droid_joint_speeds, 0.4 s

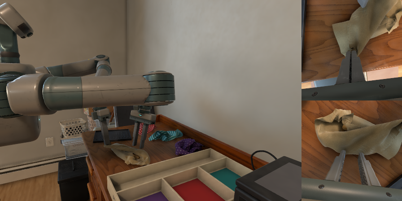R joints 95 31 -103 103 -78 85 44, 542 -144 42, -20 -4 -98, -42 91 5, 34. L joints 106 7 -110 128 81 -61 122, 404 -73 60, 11 -18 -98, -1 -98 18, 2. Torso joints 582. Base. Camera 158 -876 423, 52 84 -18, 85 -52 2

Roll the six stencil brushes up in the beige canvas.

[-0.07, -0.01, -0.03, 0.03, -0.07, -0.06, 0.04, 0.70, 0.00, 0.00, 0.00, 0.00, 0.00, 0.00, 0.00, 0.99, 0.000, 0.000, 0.000, 0.000]
